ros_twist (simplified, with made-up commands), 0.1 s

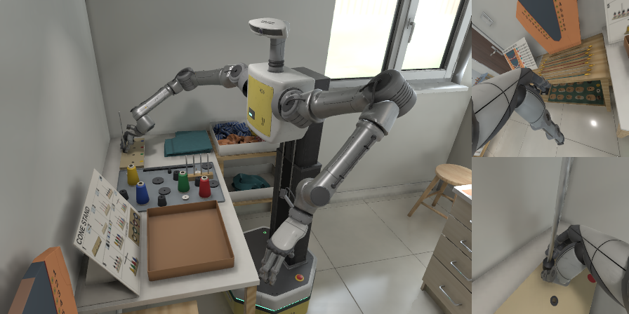R 642 -622 39, 46 6 -89, 14 -99 0, 35, tips 14 24 134, 25 75 135, 7 75 135, -11 44 67. L 377 618 214, 0 0 -100, -92 -40 0, 104, tips 9 10 133, 25 -112 135, 6 -113 135, -11 -113 131. Base. Camera 784 1187 948, -37 -79 -49, -91 42 2

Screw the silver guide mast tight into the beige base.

right_twist: {linear: {x: -0.005, y: -0.001, z: -0.013}, angular: {x: 0.01, y: 0.04, z: 1.23}}
right_gripper: {position: 0.031}
right_thumb: {thumb_x: 0.000, thumb_y: 0.000, thumb_z: 0.000}
right_index: {index_x: -0.001, index_y: -0.018, index_z: -0.001}
right_middle: {middle_x: 0.000, middle_y: 0.000, middle_z: 0.000}
right_ring: {ring_x: 0.000, ring_y: 0.000, ring_z: 0.000}
left_twist: {linear: {x: 0.000, y: 0.000, z: 0.000}, angular: {x: 0.00, y: 0.00, z: 0.00}}
left_gripper: {position: 0.104}
left_thumb: {thumb_x: 0.000, thumb_y: 0.000, thumb_z: 0.000}
left_index: {index_x: 0.000, index_y: 0.000, index_z: 0.000}
left_middle: {middle_x: 0.000, middle_y: 0.000, middle_z: 0.000}
left_ring: {ring_x: 0.000, ring_y: 0.000, ring_z: 0.000}
cmd_vel: {linear: {x: 0.000, y: 0.000}, angular: {z: 0.00}}
